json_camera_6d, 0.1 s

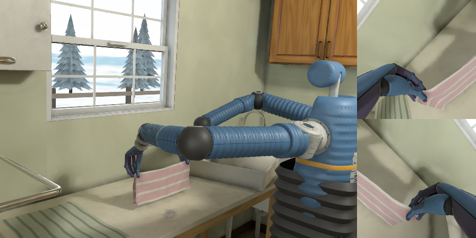R 40 235 1893, 0 99 10, -73 -7 67, 2, tips 15 30 144, 24 48 142, 5 46 143, -11 42 138. L -200 263 1636, 0 99 11, 74 7 -67, 0, tips 15 -29 144, 24 -44 142, 6 -44 143, -11 -42 138. Camera 703, 5 -99 -16
{"right": {"position": [0.040, 0.235, 1.893], "rotation": [-0.678, 0.080, -0.731, -0.735, -0.068, 0.675], "gripper": 0.002, "thumb": [0.015, 0.030, 0.144], "index": [0.024, 0.048, 0.142], "middle": [0.005, 0.046, 0.143], "ring": [-0.011, 0.042, 0.138]}, "left": {"position": [-0.200, 0.263, 1.636], "rotation": [0.672, -0.081, 0.736, 0.741, 0.070, -0.668], "gripper": 0.000, "thumb": [0.015, -0.029, 0.144], "index": [0.024, -0.044, 0.142], "middle": [0.006, -0.044, 0.143], "ring": [-0.011, -0.042, 0.138]}}

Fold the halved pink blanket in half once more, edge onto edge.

{"right": {"position": [0.044, 0.230, 1.889], "rotation": [-0.678, 0.082, -0.731, -0.735, -0.062, 0.675], "gripper": 0.000, "thumb": [0.016, 0.044, 0.143], "index": [0.022, 0.042, 0.139], "middle": [0.005, 0.039, 0.140], "ring": [-0.011, 0.043, 0.137]}, "left": {"position": [-0.196, 0.259, 1.631], "rotation": [0.672, -0.089, 0.735, 0.740, 0.060, -0.669], "gripper": 0.000, "thumb": [0.016, -0.043, 0.143], "index": [0.021, -0.038, 0.139], "middle": [0.006, -0.038, 0.140], "ring": [-0.011, -0.042, 0.138]}}
